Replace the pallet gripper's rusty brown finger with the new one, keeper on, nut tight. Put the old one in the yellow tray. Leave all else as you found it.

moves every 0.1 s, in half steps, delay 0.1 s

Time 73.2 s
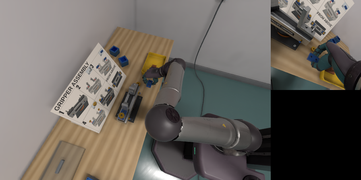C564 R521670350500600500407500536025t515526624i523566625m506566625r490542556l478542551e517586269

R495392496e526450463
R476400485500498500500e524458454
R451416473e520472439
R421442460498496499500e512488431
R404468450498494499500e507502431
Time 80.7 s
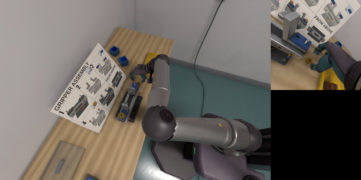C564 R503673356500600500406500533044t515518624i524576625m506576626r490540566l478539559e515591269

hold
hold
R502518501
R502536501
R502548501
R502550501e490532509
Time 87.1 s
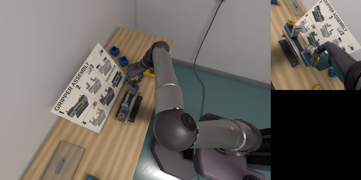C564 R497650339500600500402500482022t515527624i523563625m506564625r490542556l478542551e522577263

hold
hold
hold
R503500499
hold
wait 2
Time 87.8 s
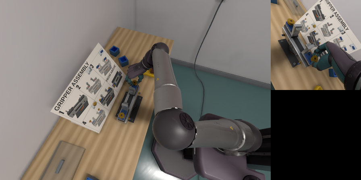C564 R497652339500600500402500482022t515527624i523563625m506564625r490543556l478542551e521578263

R502502501
R502504501500504500500
R502504501500524500500
R502502501500550500500
R502500501500570500500e502508429
R502500501500580500500
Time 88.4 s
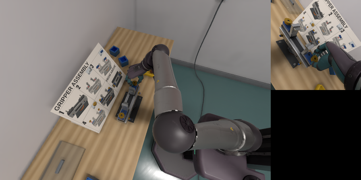C564 R497653339500600500400500492022t515527624i523563625m506564625r490543556l478542551e521578261

R502500501500584500500
R502498501500580500500
R504496502502558501500
R504492502
R504492502500514500500
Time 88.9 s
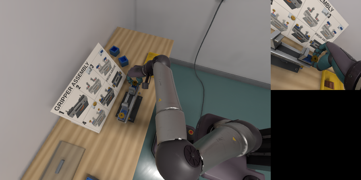C564 R497653339500600500410500544022t514527624i523563625m506564626r490543556l478542551e522581245

Re497506492
Rt503513497i499495499m499492497
hold
hold
hold
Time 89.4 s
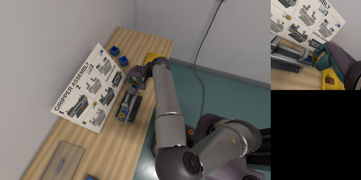C564 R497653339500600500413500549022t515527624i523563625m506565626r490543556l478542551e522582243

Rt501507498i500497499m500496498
Rt499500500i500499500m501500500
Rt500498500i500502500m500502500
Rt500496500i500504500m500504500
Rt500490500i500512500m499511500r500499502l500499501
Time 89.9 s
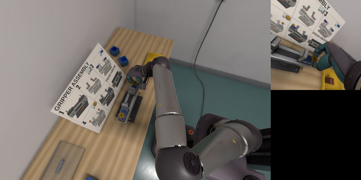C564 R497652339500600500413500549025t515526625i524565626m506566626r490543556l478542551e522582243

Rt500481500i500521500m500520500r500498506l501497503
Rt500485500i500517500m500516500r500499504l500499504
Rm501509499r500497504l501498504
Rr500499505l500499506
hold
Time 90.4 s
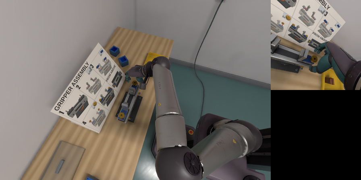C564 R497652339500600500413500549062t515508625i524585626m506585626r490540561l478540555e522582243

hold
Rr500500502
R494502504500490500500r500500501
R476506511500472500500
R461508510500464500500
R455508498500472500500
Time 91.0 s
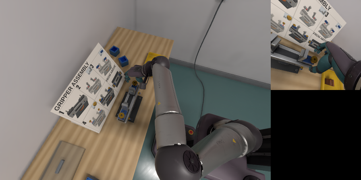C564 R496652340500600500411500545063t515508624i524585626m506585625r490540566l478539559e522582245

R456504490
R458500491
R460498502t500505500
R464498517t500509500
R478500532t498511500
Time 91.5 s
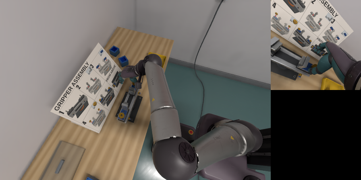C564 R487654339501600500406501534070t517501624i524585626m506585625r490540566l478539559e521582248

R495500543t496511500e487514536
R514500543t493507500
R532500537t492503500
R541500522t492498500
R546500504t493493500
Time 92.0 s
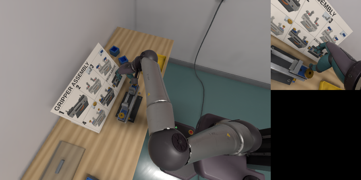C564 R485654345500600500406501534053t517518624i524585626m506585625r490540566l478539559e519584254

R539500484t496490500
R529500469t499487500
R511500459t503488500
R494500458t506490500
R477500466t509494501
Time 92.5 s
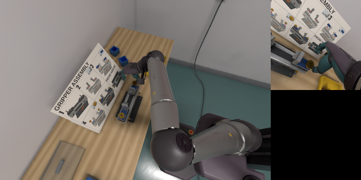C564 R491654343500600500406500534062t506508623i524585626m506585625r490540566l478539559e520582252

R466500479500500500500t511499501
R460500496t511504501e493516495
R465500516t507508501e488518512
R478500532t502510501
R495498542t499511501
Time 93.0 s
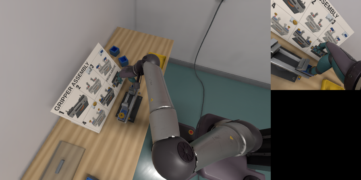C564 R485654339501600500406501533071t520499624i524585626m506585625r490540566l478539559e520583249

R513498540t495510500
R530498537t492507500
R541500522t490502500
R548502505t488495500
R542502488t489489500
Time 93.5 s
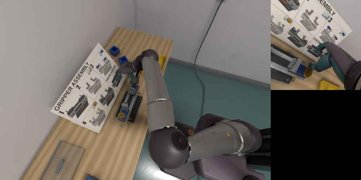C564 R486653346500600500406500533050t522520624i524585626m506585625r490540566l478539559e519584254

R532502470t492484500
R513502460t498481500
R495500456t503485500e506502461
R478500465t508490500
R466500479t510496501
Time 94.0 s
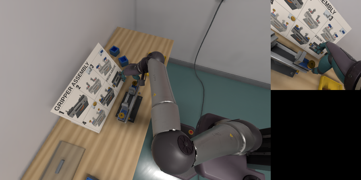C564 R491654342500600500406500533066t504504623i524585626m506585625r490540566l478539559e520582250

R462500497t511501501
R465500516t509506501
R478500532t504510500
R494500541t500511500
R512498542t495511500
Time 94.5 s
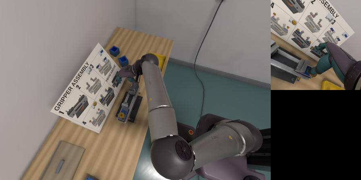C564 R484654340501600500406501533071t522500624i524585626m506585625r490540566l478539559e520584250

R530498537t492508500
R542500524
R547502507t488496501e502496505
R544502488t486490501e505496489
R534504471t488483501e506496475
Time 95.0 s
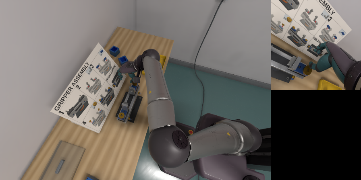C564 R487654346500600500406500534047t521524623i524585626m506585625r490540566l478539559e519583254

R517504460t494479501e509496465
R495502456t501482500e508500462
R478500465t507488500e503506468
R466500479t510494501
R464500498t511500501
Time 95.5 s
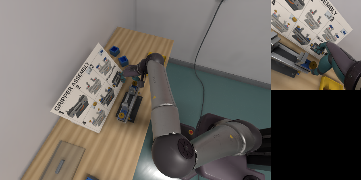C564 R490654341500600500406500533069t504502623i524585626m506585625r490540566l478539559e520583249

R465500516t510506501
R476500531t506510501
R493500543t500512501
R512498542t495512500
R529498539t492511500
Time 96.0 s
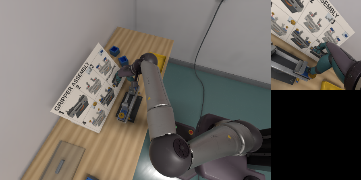C564 R484654342501600500406501533071t526500624i524585626m506585625r490540566l478539559e519584251

R541500526t489509500
R547502511t486501501
R549502488t485492501
R545504467t485485501
R536504461t489479501e508496466
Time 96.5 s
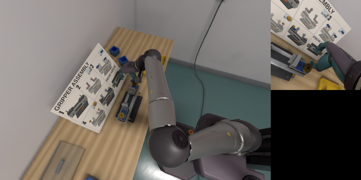C564 R489654346500600500406500534044t517527623i524585626m506585625r490540566l478539559e519583254

R523502466t498477500
Rt504485500
Rt507497500
Rt507504501
R504500502t506506501
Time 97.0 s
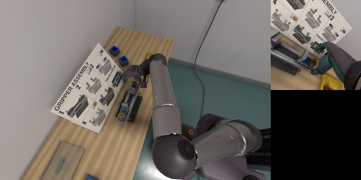C564 R493654340500600500406500533069t509502624i524585626m506585625r490540566l478539559e520582250

hold
hold
R510498498500466500500t501506500i500495500m500494500
R518498494500430500500t500511500i500489500m500489500
R524498495499402502500t500511500e501482596
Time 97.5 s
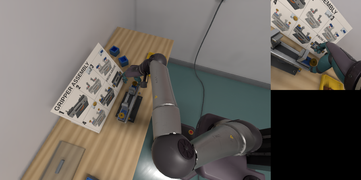C564 R493655340501600500405501530061t515508624i524584626m506584625r490540566l478539559e520582250

R524498495499396502500t500504500i500499500m500498500e498492597
R519496495499422502500t500502500i500498500m500498500
R512496497499454502500t500501500i500497500m500498500
Rt501507499i500493499m500495499r500501498l501500499
Rt500503500i500498500m500499500r500501500l501500500
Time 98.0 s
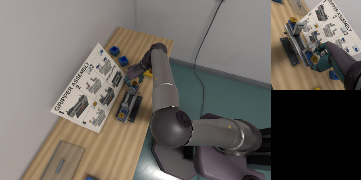C564 R497654339500600501403500474043t515518625i524575626m506575625r490540566l478539559e520579265

Rt500501500i500501500r500500501
Rt500498500l500500501
Rt500504500i500495500m500495500
Rm500495500
Ri500494500m500495500
